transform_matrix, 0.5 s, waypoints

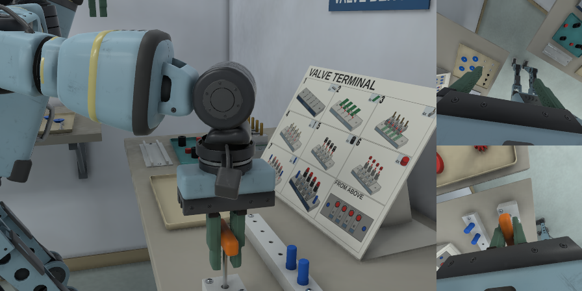R 175 -773 87, 0 0 -100, -96 28 0, 15. L 330 279 391, 0 0 -100, 0 -100 0, 110. Base. Camera -84 -1206 381, 48 83 -28, 87 -50 -1
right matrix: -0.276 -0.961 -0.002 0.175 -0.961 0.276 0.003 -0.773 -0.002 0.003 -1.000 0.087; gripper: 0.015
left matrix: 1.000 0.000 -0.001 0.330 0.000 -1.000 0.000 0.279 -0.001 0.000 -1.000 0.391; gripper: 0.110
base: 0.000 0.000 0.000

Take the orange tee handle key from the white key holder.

right matrix: -0.157 -0.988 0.000 0.197 -0.988 0.157 0.002 -0.732 -0.002 0.000 -1.000 0.182; gripper: 0.000
base: 0.000 0.000 0.001
